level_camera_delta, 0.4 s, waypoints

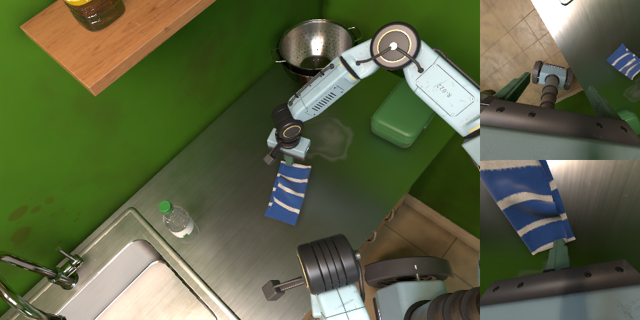R -3 976 545, -1 100 -1, -89 -1 45, 0. L 38 724 124, 0 100 0, -1 0 100, 110. Camera 1910, -14 86 50, 99 16 0

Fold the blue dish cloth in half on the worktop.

R489505504500500499500 L500500500
